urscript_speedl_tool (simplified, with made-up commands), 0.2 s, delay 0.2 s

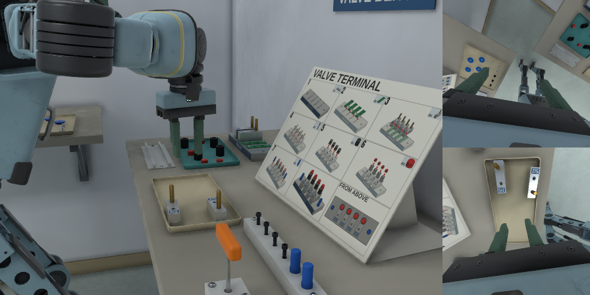R -71 263 890, 0 100 0, -89 0 -45, 36. L -385 -9 1492, 0 100 0, 50 0 -87, 110. Base. Camera 381, 0 28 96, 100 1 0

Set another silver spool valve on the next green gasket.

right: speedl(in_tool([0.106, 0.071, 0.080, 0.01, 0.01, 0.42]), a=5)
right: rq_move(171)
left: speedl(in_tool([0.000, 0.000, 0.000, 0.00, 0.00, 0.00]), a=5)
left: rq_move(0)
set_base([0.000, 0.000, 0.00])
